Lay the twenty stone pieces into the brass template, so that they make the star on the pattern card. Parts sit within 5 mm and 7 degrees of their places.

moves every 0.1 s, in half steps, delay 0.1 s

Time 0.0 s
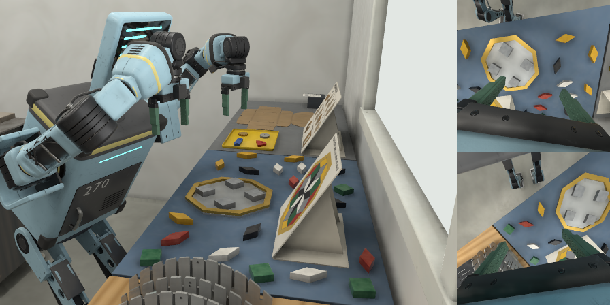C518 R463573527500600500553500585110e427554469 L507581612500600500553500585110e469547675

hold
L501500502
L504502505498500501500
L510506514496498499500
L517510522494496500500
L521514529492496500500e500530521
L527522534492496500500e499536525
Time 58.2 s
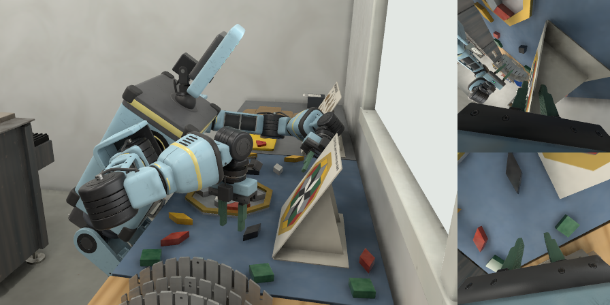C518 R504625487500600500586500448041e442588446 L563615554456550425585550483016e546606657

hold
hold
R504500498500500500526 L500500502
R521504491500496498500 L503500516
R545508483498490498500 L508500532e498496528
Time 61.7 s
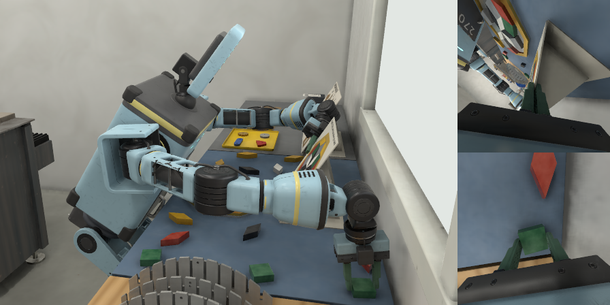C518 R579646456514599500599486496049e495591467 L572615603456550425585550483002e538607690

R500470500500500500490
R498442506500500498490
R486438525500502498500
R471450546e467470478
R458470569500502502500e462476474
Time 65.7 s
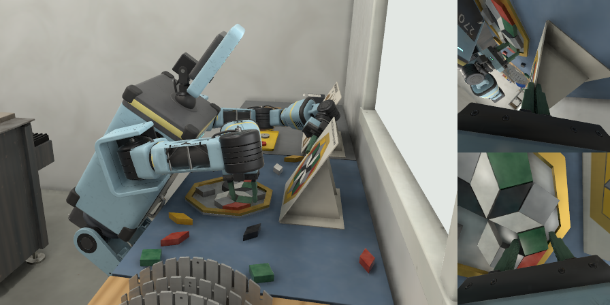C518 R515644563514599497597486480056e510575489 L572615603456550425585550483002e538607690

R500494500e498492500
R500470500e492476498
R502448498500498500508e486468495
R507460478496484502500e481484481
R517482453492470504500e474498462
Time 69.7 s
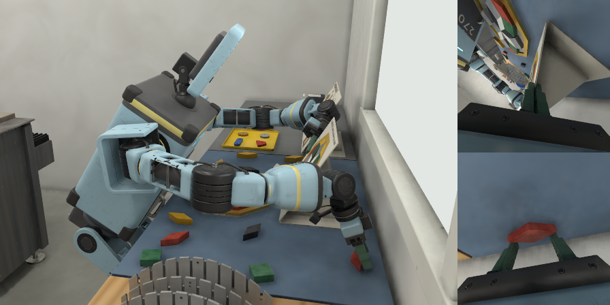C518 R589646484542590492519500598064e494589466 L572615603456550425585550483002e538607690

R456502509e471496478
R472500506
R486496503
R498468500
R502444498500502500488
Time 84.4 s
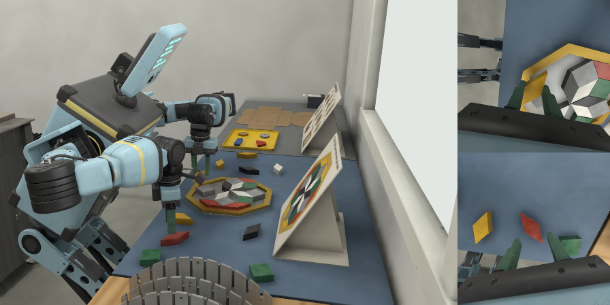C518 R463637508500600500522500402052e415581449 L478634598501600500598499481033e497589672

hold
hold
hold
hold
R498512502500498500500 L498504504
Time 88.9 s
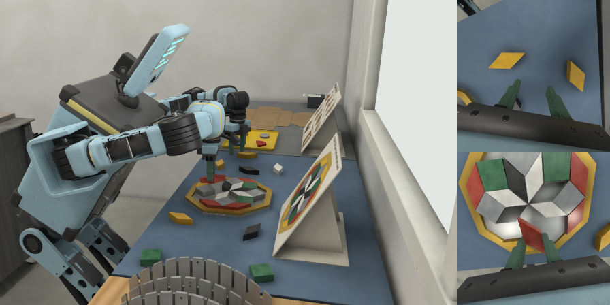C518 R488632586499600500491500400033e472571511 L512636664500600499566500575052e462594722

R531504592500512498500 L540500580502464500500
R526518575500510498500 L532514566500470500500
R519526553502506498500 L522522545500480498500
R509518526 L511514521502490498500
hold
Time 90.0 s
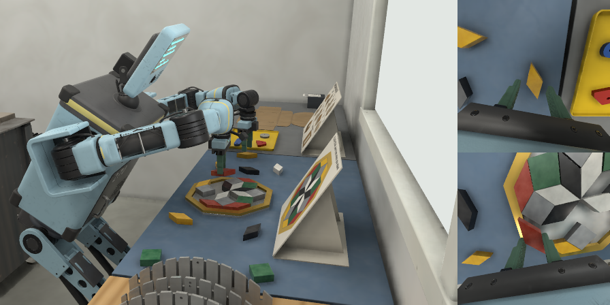C518 R495636610500600500481500402033e475575535 L522639684500600500540500592052e457594725

hold
hold
hold
R502506500 L500510500
R502514500e504516500 L498522502
R500522496e508530496 L498528502
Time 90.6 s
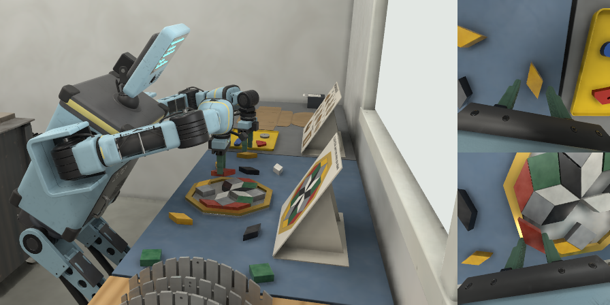C518 R496636610500600500481500402033e475575535 L522640684500600500540500592052e457595725

R498526492e507530490 L500524500
R500526494 L500514500
R502522502 L500506500500498500473
R500516504
L500500500
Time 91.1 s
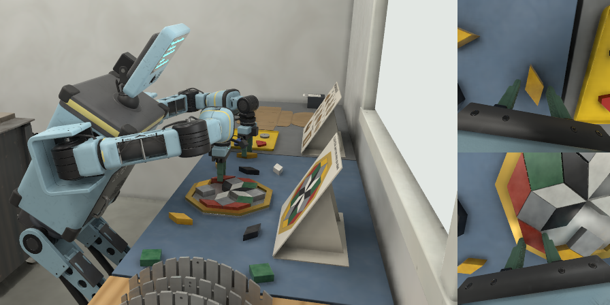C518 R496643609500600500481500402033e476582534 L522645684500600500540500592051e456596726

hold
R500502500500500500514 L500498498500500500490
R500502500500500500508 L500498500500500500490
L500500500500502500490
L500500500
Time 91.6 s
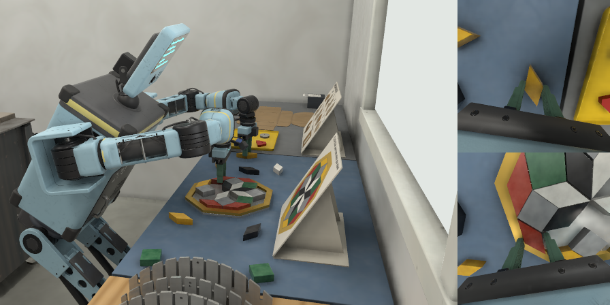C518 R496644609500600500481500402041e476582535 L522645684500600500539500592033e457596726

R500494498 L500494500
R500470500 L500470500
R502450498500500500511 L500444496500502500500
R507460480500496500500 L501440476500514500500
R512482457500490500500 L503452452500528500500
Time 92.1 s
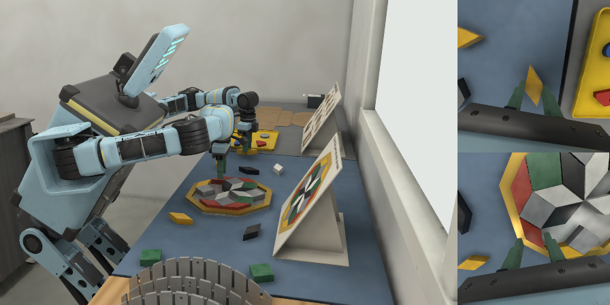C518 R496638609500600500481500402050e476579534 L522639684500600500541500591033e457595725

R516494433500484500500 L508476427500534502500
R522498417500482500500 L509490409500536500500e552490465
R523500411500480500500 L509498401500536500500e558488457
R523500411500480500500 L511498401500536500500e558492453
R521500411500480500500 L511500403500534500500e557498449
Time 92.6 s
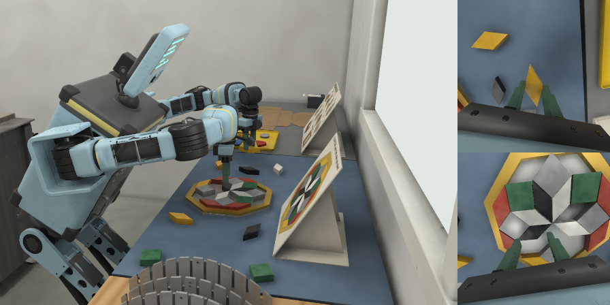C518 R501636591500600500495500400052e475579518 L523632664500600500566500575033e469592717

R521500411498480500500 L509500403498534500500e553498447
R521498409498478500500 L507498403498536500500e551496443
R523496409500480500500 L509496403500536500500e552494433
R521500411500480502500 L509500403500534500500e548494431
R521504413500480502500 L509502405500534500500
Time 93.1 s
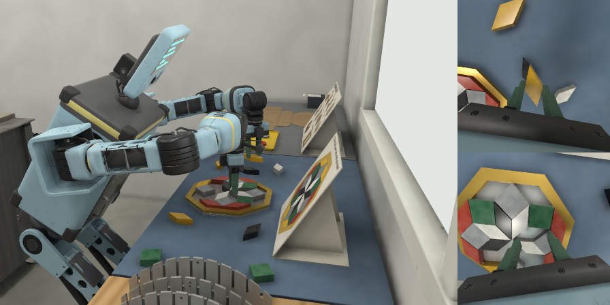C518 R507635566500600500515500401052e470580497 L526632637500600500588500548033e485591701

R523504413500480500500 L509502405500536498500
R523500411500480498500 L511500403498536498500
R521500411498480500500 L511498403498534500500
R521500411498480500500 L509498403500534500500e529490412
R523500411500480500500 L509500405500534498500e523488413
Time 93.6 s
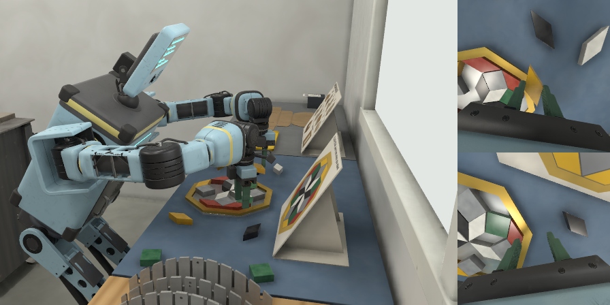C518 R513636541500600500534500406052e463583482 L529632610500600500599501517033e496590679

R521502411500480500500 L507500405500536498500
R518512427500484500500 L506512422500536500500
R513520447500488500500 L505522442500532500500
R507514474 L504516470498520500500
R502504492
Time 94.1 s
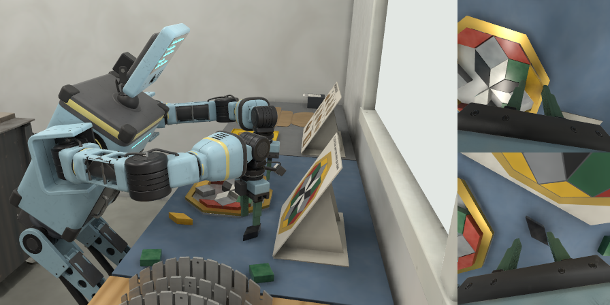C518 R518638520500600501549501413052e457586474 L530634588500600501599501483033e500590658

hold
L500500502
hold
hold
R504512502 L502506502
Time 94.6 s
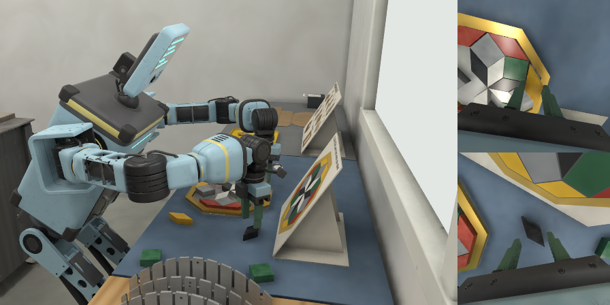C518 R518639519500600500550500413052e456586473 L531635587500600500598500480033e500591657

R508524504500498500500 L502514504
R506530502 L498524502
R502524500 L494526498
R498514500e500496500 L494520498
R498506500e500496500 L498512500
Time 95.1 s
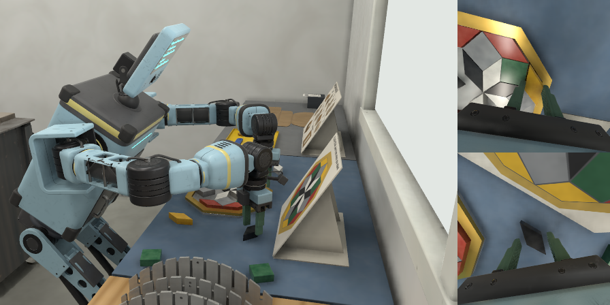C518 R519645519499600500550500414052e457589474 L530640587500600500598500481033e500593658

L500508500500500500500
hold
hold
R500500500500500500473
hold
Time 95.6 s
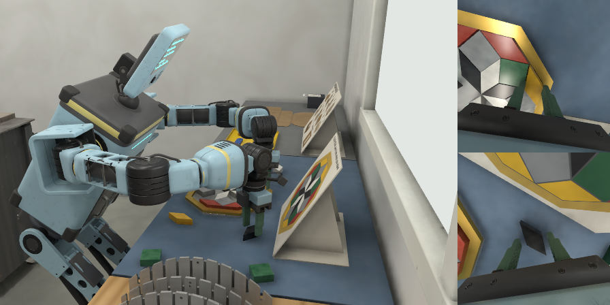C518 R519645519500600500550500414052e457588474 L530642587500600500598500481033e501595658

hold
hold
R500500500500500500490 L500500500500500500514
R500500500500500500490 L500500500500500500508
R500500500500500500490
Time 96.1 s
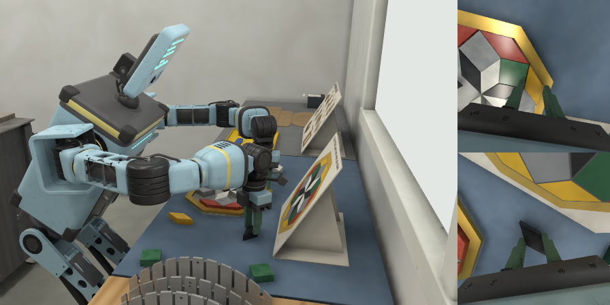C518 R519645519500600500550500414033e457588474 L530642587500600500598500481045e501595658

hold
R500496500 L500498500
R500470500 L498480500e500482498
R500444502 L496464502500500500511
R495440514500492498500 L487468521500502500500
R490454531500484500500 L476486543500506500500
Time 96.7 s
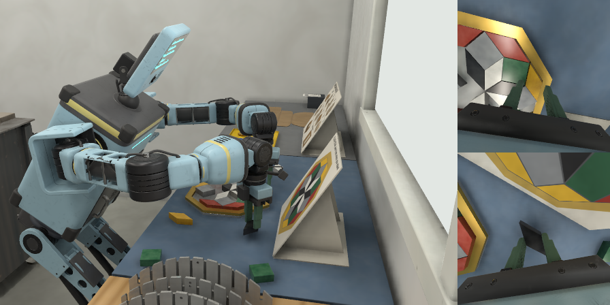C518 R519639519500600500550500414033e457585474 L530637587500600500598500481045e500592658

R487474549498478500500 L466496566500510500500
R483490563500472500500 L458500580500514500500
R482498567500468500500 L453500587500514500500
R482500565500468500500 L453500587500514502500e471498588
R484500565500470502500 L453500587500514502500
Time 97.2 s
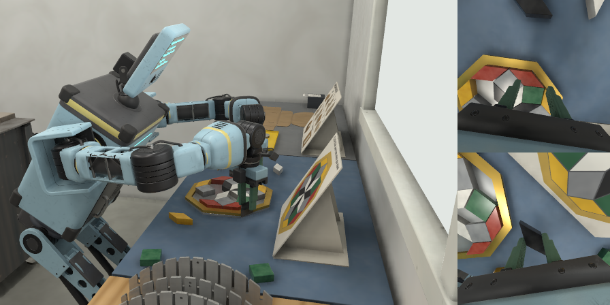C518 R515632533500600500568500427033e460582479 L520636605501600499596499471052e497592678

R484500565500470502500 L453498587500514500500
R482498565500468500500 L453500587502514500500
R482498565502468500500 L453500587502514502500
R482500565502470500500e520492539 L453500587500514502500
R482500565500470500500 L453500587500514502500
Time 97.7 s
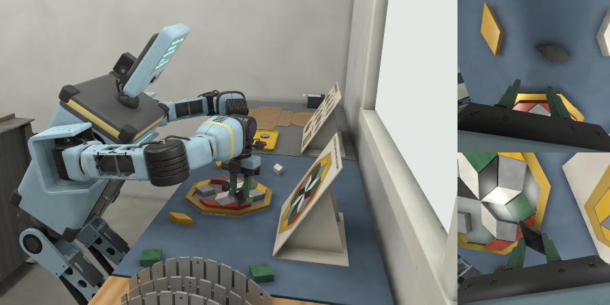C518 R510632551500600500587500451033e466582488 L507636629501600500591499459052e484593701

R482498565500468500500 L453500587500512500500
R481502563500470500500 L453502585500512500500
R485512551500476500500 L462512570502512502500
R490520537502482500500 L473520552502508502500
R495516518502490500500 L485516527
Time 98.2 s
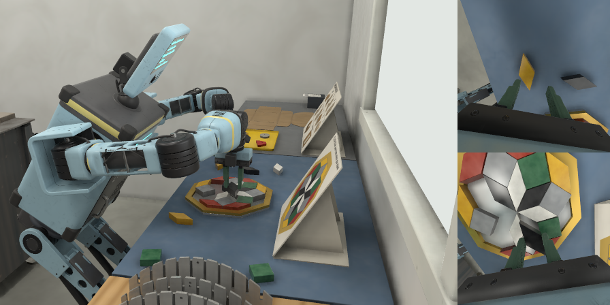C518 R505633568500600500597500476033e471582499 L495637651500600500585499448052e464595721

L494506508500502500500
R500500500
hold
hold
hold
R502502500 L502506500500498500500
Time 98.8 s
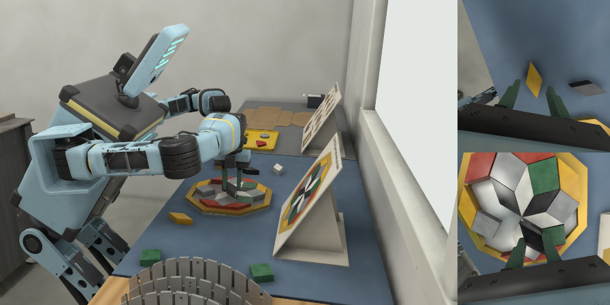C518 R505635570500600500598500480033e472583500 L493639655500600500584500446052e460595724

R504504502 L502514502
R502506502 L502520502
R500508500 L500522500
R500516500 L500520500
R500524500 L500516500
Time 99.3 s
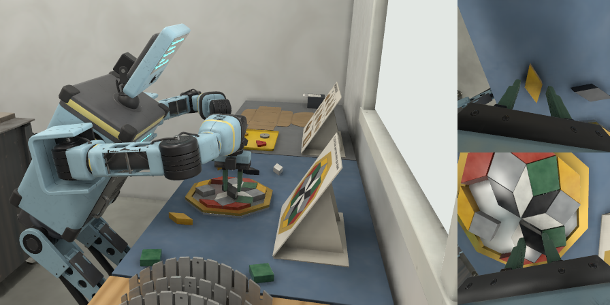C518 R505637570500600500598500480033e472584500 L493643655500600500585500447052e460596724

R500522500 L500510498
R500516500
L500500500
hold
L500500500500500500473
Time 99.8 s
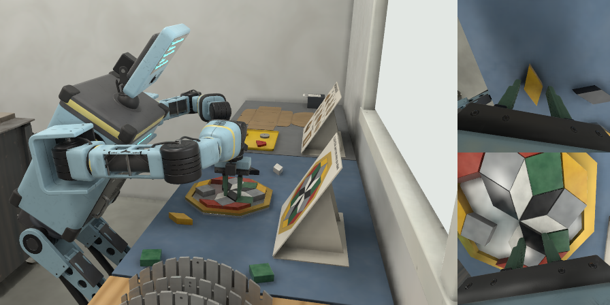C518 R505642570500600500598500480033e472586500 L493645655500600500585500447052e460597724

R500500500
hold
hold
R500500500498500500514 L500500500500500500490
R500500500498500500508 L500500500500500500490
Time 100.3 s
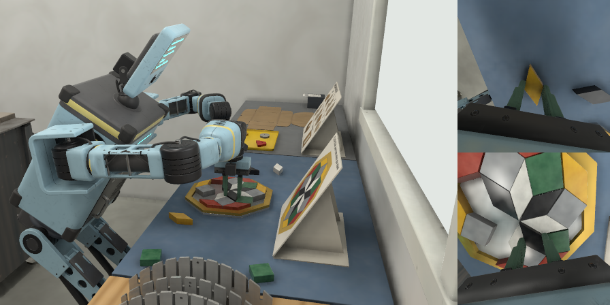C518 R505642570500600500598500480033e472586500 L493645655500600500585500447033e460597724

L500500500500500500490
hold
R500498500 L500496500
R500480500 L500470502e502484498
R500464496500500500526 L502444498
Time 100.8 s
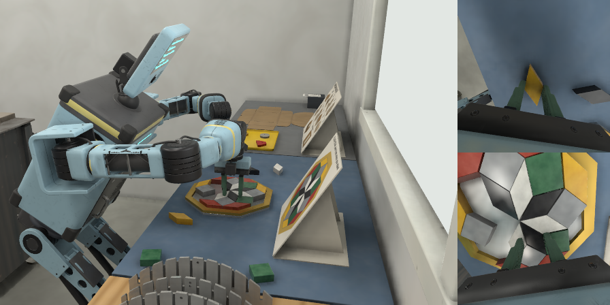C518 R505641570500600500598500480041e472586501 L493644655500600500585500447033e460597724

R503470476500498500500 L507438480500502500500
R507488452500494500500 L516452455500506502500
R514498425500492500500 L526474432500510502500
R517500407500490500500 L532492418500510500500
R515500403500490500500e466502436 L533500412500512498500
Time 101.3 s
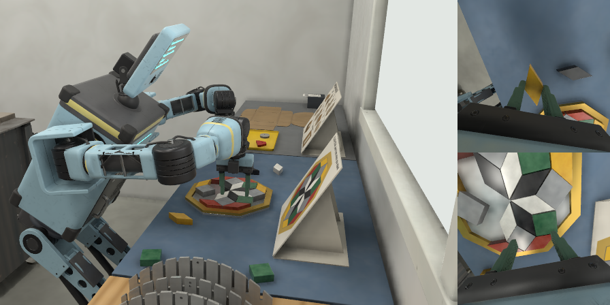C518 R508636558500600500599500485067e469584493 L497632644499600500582500442033e470593717

R515500401500490500500e463500438 L533502410500512498500e568492426
R515500401500488500500e461502442 L533500410500512500500e564490418
R517500399500488500500 L535498410500512500500e557492415
R516498397500490500500 L535500410500512500500
R517498399500490500500 L533500412498512498500
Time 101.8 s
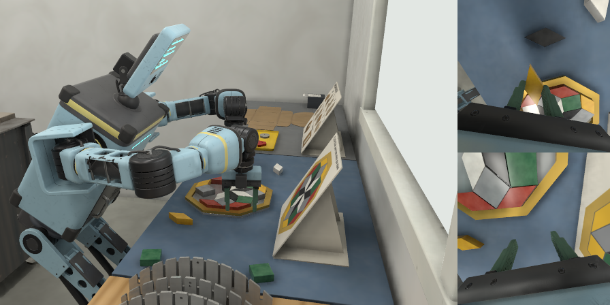C518 R512636530500600500600500496067e459585477 L507632619499600501575501434033e489591695

R517500401500490500500 L531500412498512498500
R517500403500490500500 L533500410500512498500
R517500401498488500500 L533500410500512500500
R517502399498488500500 L535500412500512500500e519490411
R517502399500490500500 L535498412500512498500e513490411
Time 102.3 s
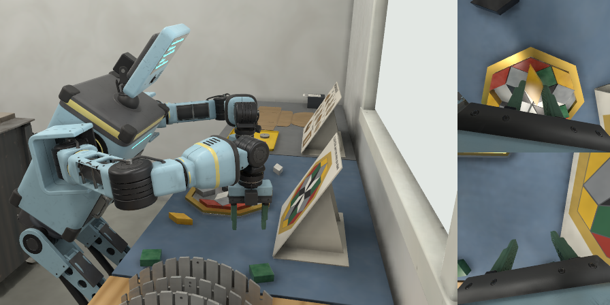C518 R517636503500600500600500506067e450587466 L516632594499600500567501425033e498591671

R517500401500490500500 L535498412498512498500e509492407
R517500399500490500500 L533500412498512500500e503494406
R515500405498490500500 L531500416498510498500e497496410
R512512419498492500500 L528512428500510498500e492500422
R509522441500494500500 L521522447500508498500
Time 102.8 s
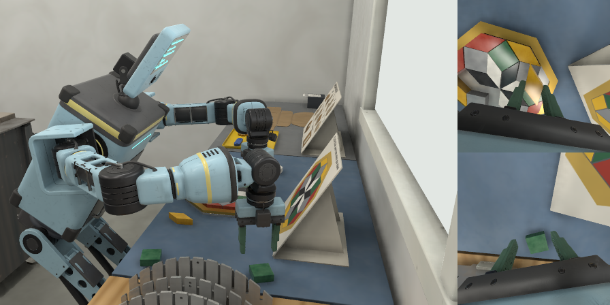C518 R521636476500600500599500516067e445588463 L525632570500600500558500419033e500589645

R506514468500496498500 L510516471
L504506494
hold
R500500502498500500500
hold
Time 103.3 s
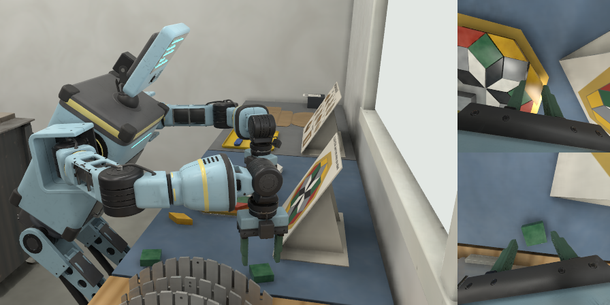C518 R522639470500600500598500518067e445589462 L527635565500600500556500417033e499590637

R500512500 L502506500
R502522500500498500500 L502512502
R502528500 L496520504
R500526502 L492524506
R498516500 L494522504
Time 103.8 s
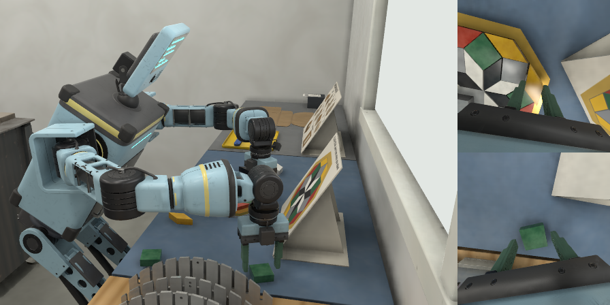C518 R522644470500600500598500519067e445591462 L527639566500600500556500417033e499591637

L500514502
R500500500 L500506500
hold
R500500500500500500473 L500500500
R500500500
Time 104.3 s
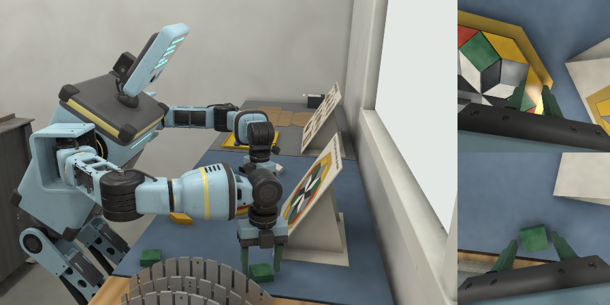C518 R522645470500600500598500519067e445592462 L526641566500600500556500417033e500593638

L500502500
hold
hold
R500500500500500500490 L500500500500500500515
L500500500500500500508
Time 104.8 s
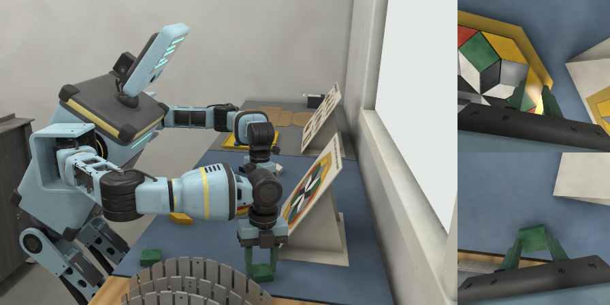C518 R522645470500600500598500519048e445592462 L526642566500600500556500417033e500593638

hold
hold
R500496500 L500496500
R500470500 L500480500
R498442504 L500464502500500500511
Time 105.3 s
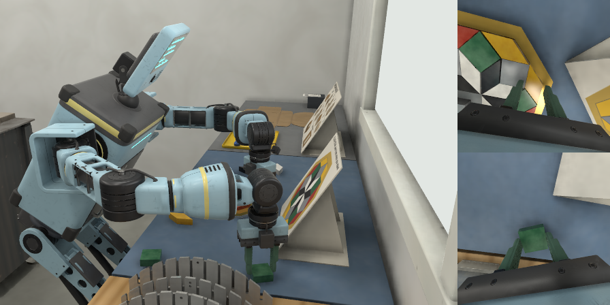C518 R522644470500600500598500519048e445592462 L526641566500600500556500417041e500593638

R493438526500494500500 L505468514500498500500
R489452553500486500500 L510484530500494500500
R482474579500480500500 L517496547500490502500
R477490599500474500500e502490502 L519500559500486502500e505494552
R476500605500472502500e508492508 L519500563500486500500e503494558
